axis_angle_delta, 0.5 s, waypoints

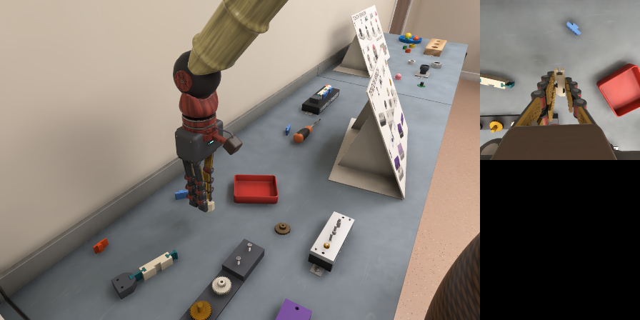R 658 -170 70, 1 0 -100, -33 -94 -1, 18. Camera 456 343 537, 19 -81 -56, -97 -24 2

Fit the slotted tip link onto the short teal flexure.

position: 0.9 8.6 1.5; rotation: -0.01 0.01 1.00 41.1; gripper: 0.0
